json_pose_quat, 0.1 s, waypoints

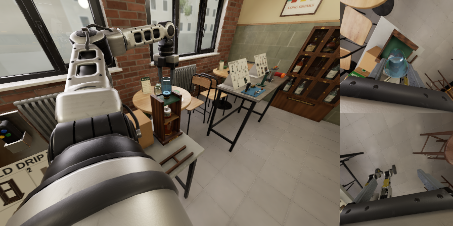R 324 -302 326, 0 0 -100, 0 -100 0, 110. L 352 581 387, 0 0 -100, 50 -87 0, 56. Base. Head 60 35. Camera 84 76 589, 41 71 -58, 87 -50 0
{"right": {"position": [0.324, -0.302, 0.326], "rotation": [0.000, -1.000, 0.000, 0.000], "gripper": 0.110}, "left": {"position": [0.352, 0.581, 0.387], "rotation": [0.002, -0.966, -0.260, 0.001], "gripper": 0.056}, "base": [0.000, 0.000, 0.000], "head": [1.050, 0.618]}

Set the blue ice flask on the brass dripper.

{"left": {"rotation": [0.002, -0.965, -0.262, 0.001], "gripper": 0.070}, "head": [1.036, 0.620]}
